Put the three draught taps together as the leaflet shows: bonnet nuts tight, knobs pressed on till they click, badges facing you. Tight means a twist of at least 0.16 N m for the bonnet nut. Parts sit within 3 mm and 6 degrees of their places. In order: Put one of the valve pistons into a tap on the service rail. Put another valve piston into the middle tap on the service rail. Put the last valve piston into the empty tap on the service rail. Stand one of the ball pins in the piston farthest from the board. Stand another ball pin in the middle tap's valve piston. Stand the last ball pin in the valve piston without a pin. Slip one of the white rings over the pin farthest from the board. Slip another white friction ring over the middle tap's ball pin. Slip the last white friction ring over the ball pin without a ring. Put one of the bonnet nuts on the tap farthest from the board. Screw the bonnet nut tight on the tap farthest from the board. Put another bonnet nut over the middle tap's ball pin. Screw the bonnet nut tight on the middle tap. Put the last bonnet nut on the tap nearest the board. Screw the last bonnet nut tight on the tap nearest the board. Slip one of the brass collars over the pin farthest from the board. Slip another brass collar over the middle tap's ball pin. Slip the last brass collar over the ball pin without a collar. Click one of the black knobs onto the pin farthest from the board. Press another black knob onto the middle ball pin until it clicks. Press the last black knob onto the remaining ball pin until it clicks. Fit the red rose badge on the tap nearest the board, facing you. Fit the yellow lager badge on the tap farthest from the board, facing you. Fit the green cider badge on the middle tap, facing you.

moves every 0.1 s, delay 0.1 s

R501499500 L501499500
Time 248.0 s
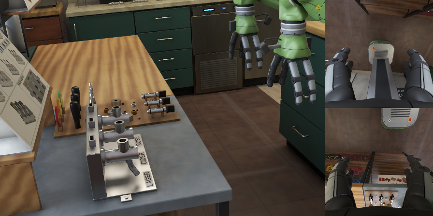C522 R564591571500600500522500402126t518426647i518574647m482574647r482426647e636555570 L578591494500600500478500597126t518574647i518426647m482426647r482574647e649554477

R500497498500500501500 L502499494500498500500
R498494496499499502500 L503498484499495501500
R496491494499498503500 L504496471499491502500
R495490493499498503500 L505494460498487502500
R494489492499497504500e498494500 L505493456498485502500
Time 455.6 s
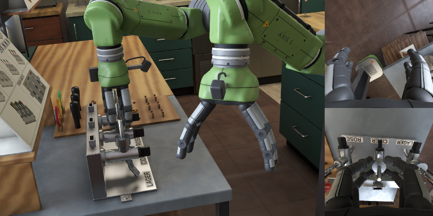C522 R468592468500600500545500411026t518479646i518521646m482521646r482479646e531541513 L522581397492598482408500539126t518574647i518426647m482426647r482574647e586555444

R501499501500448500500
R501499501500447501500
R501499501500448501500
R502500501500448500500
R501499501500448500500
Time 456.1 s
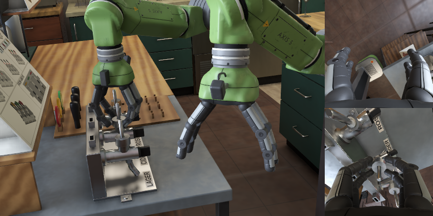C522 R468592468500600500599500490026t518479646i518521646m482521646r482479646e531539513 L522581397492598482408500539126t518574647i518426647m482426647r482574647e586555444

R501499502500448500500
R501499502500447500500
R501500501500447500500
R501499501500448500500
R501499501500448501500
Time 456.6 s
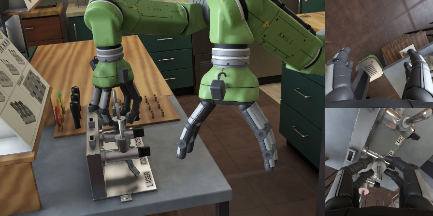C522 R468592468500600500562500578026t518479646i518521646m482521646r482479646e531536513 L522581397492598482408500539126t518574647i518426647m482426647r482574647e586555444

R501499502500448501500
R502499502500448500500
R501499501500448500500
R501499501500447500500
R501499501500447500500
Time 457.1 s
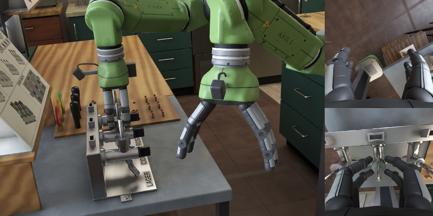C522 R468592468500600500468500595026t518479646i518521646m482521646r482479646e531534513 L522581397492598482408500539126t518574647i518426647m482426647r482574647e586555444

R501500501500448500500t500503500i500496500m500496500r500503500
R501500502500448500500
R501499502500456500500t500503500i500496500m500496500r500504500
R501499501500476500500t500503500i500496500m500496500r500504500
R501499501t500503500i500496500m500496500
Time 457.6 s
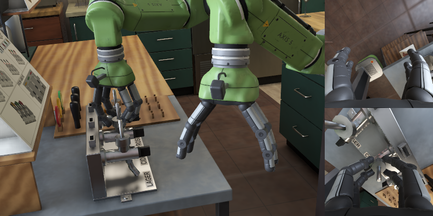C522 R468592468500600500406500534019t518482646i518517646m482517646r482482646e532531513 L522581397492598482408500539126t518574647i518426647m482426647r482574647e586555444

Rt500503500r500504500
Rt500501500i500496499m500496499r500503499
R501499501499509500500t500508497i500485494m500486494r500513495
R501499501499529500500t500516493i500475488m500476488r500523489
R501499501500545500500t500520490i500471484m500472485r500528485
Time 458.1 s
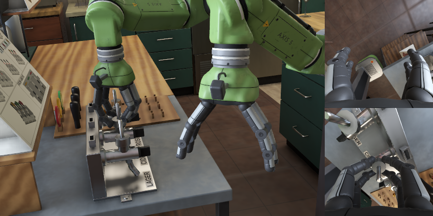C522 R468593468500600500410500543009t518488645i518512646m482510645r482488645e531532513 L522581397492598482408500539126t518574647i518426647m482426647r482574647e586555444

R501498501500551500500t500519491i500471484m500474485r500527485
R502498500500552500500i500472484m500474485r500528485
R501498500500553500500m500475486r500527485
R501497500500552500500t498512494i500476487m500479489r500523488
R501498500500552501500t498508496i500481491m500484492r500518492
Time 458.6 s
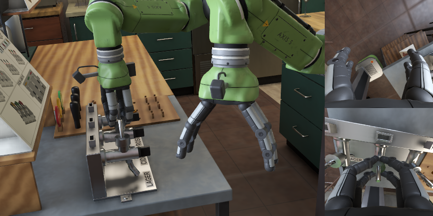C522 R468593469500600500485500599001t520493644i518510645m482507644r482490645e531535513 L522581397492598482408500539126t518574647i518426647m482426647r482574647e586555444

R500498500499552501500t498505498i500486494m500489495r500514495
R500498500499552501500t498503499i500489496m500492497r500510496
R500498501500552500500t498501500i500492497m500495498r500507498
R500498501500552500500t498500500i500495498m500497499r500505498
R500498501500552500500t498500500i500497499m500499499r500503499
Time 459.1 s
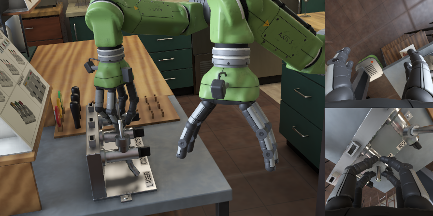C522 R468592468500600500574500567004t520491645i518510646m482509645r482490645e531538513 L522581397492598482408500539126t518574647i518426647m482426647r482574647e586555444

R500498501500552500500t498499500i500498499m500499499r500502499
R500499501500552500500t499499501m500499500r500501500
R501498501500552501500t499499501i500499499m500500501r500500501
R501498502500553500500t499498500r500499500
R501499502500552500500t499496500i500502500m500504500r500496500
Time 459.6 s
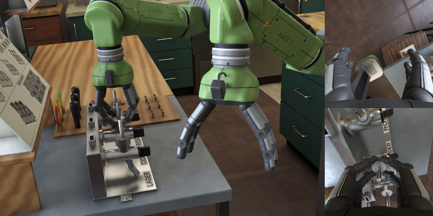C522 R468592468499600500597500474007t520489646i518512646m482510646r482489646e531540513 L522581397492598482408500539126t518574647i518426647m482426647r482574647e586555444

R501499502500544500500t499492500i500506500m500508500r500492500
R501499502500524500500t499491501i500508501m500510501r500491501
Ri500507501m500508501r500492501
Ri500504500
Rm500502500r500498500
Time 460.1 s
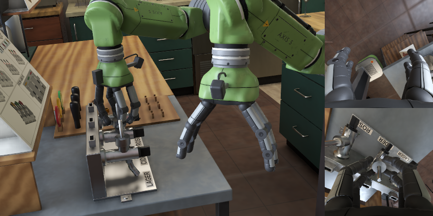C522 R468592469500600500571500430025t518479647i518520647m482520647r482480647e531541513 L522581397492598482408500539126t518574647i518426647m482426647r482574647e586555444

R501499501500491500500
R501499501500471500500
R502500501500455500500
R502500501500449500500
R501499501500448500500
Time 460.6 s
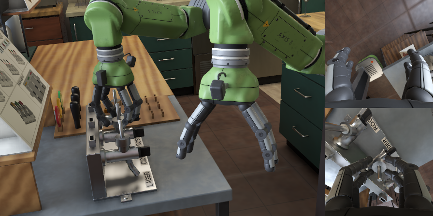C522 R468592468500600500596500472027t518479647i518521646m482521647r482479647e531540513 L522581397492598482408500539126t518574647i518426647m482426647r482574647e586555444

R501499501500448500500
R501499501500448500500
R501499501500448500500
R501499502500447500500
R501500502500448500500
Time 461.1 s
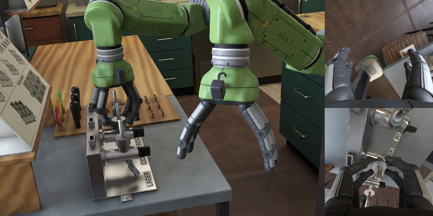C522 R468592468500600500576500566027t518479647i518521646m482521647r482479647e531537513 L522581397492598482408500539126t518574647i518426647m482426647r482574647e586555444

R501499501500448500500
R501499501500448500500
R501499501499448500500
R501500502499448500500
R501499502500448500500t500505500i500496500m500495500r500505500
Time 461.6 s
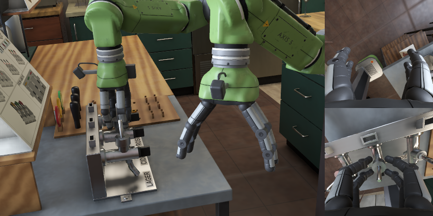C522 R468592468500600500486500599027t518479647i518521646m482521647r482479647e531535513 L522581397492598482408500539126t518574647i518426647m482426647r482574647e586555444

R501499501500448500500i500495500m500494500
R501499501500456500500t500505500i500495500m500494500r500505500
R501499501500477501500t500505500i500495500m500495500r500505500
R501499501500494501500t500503499i500497499m500496499r500504499
R501499502500499500500t500511495i500484493m500483492r500517492
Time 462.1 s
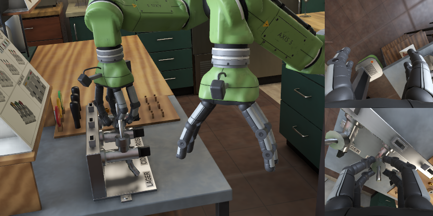C522 R468592468499600500425499566014t518486647i518515647m482515647r482484647e531533513 L522581397492598482408500539126t518574647i518426647m482426647r482574647e586555444

Rt500518491i500473486m500472485r500528485
R501499501t500515493i500479490m500479489r500522489
R501498501499508500500t500516492i500476488m500477488r500524488
R501498501499527500500t499517491i500474486m500475486r500526486
R501498500500542500500
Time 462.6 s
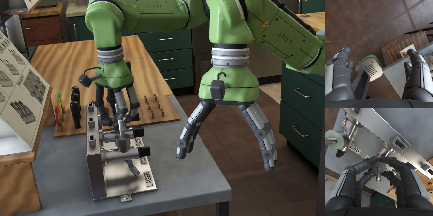C522 R468593469500600500432500573003t520491644i518510644m482508644r482490644e531533513 L522581397492598482408500539126t518574647i518426647m482426647r482574647e586555444

R501498500500547500500t498518490i500472484m500474484r500528484
R501498500500547500500t498520489i500469481m500471481r500531481
R501498500500547501500t498521488i500466479m500468479r500533479
R501498500500540501500t498521487r500534478
R500498501499522500500t498519489i500467480m500469480r500532480
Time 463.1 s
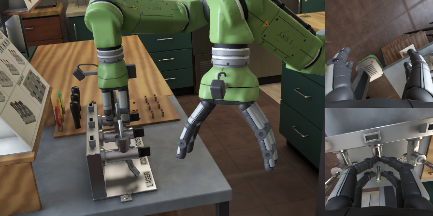C522 R468593469500600501512499599000t521494644i518510645m482507644r482491644e531536513 L522581397492598482408500539126t518574647i518426647m482426647r482574647e586555444

Rt497517491i500470483m500472483r500530483
Rt497515492i500472485m500475485r500528485
Rt497513493i500474486m500477486r500526486
R500498500500503501500t497510495i500479490m500481490r500521490
R500499500500511501500t497508496i500482492m500484492r500518492
